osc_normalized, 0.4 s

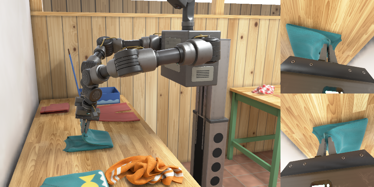R 613 -87 108, 21 17 -96, -98 3 -20, 9. L 615 68 107, 20 -18 -96, 98 0 21, 5. Base. Camera 675 1298 590, -26 -93 -24, -96 27 0

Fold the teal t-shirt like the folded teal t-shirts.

[0.153, -0.004, -0.192, -0.001, -0.037, -0.007, 0.85, 0.155, -0.005, -0.198, 0.002, -0.037, 0.003, 0.95, 0.000, 0.000, 0.000]
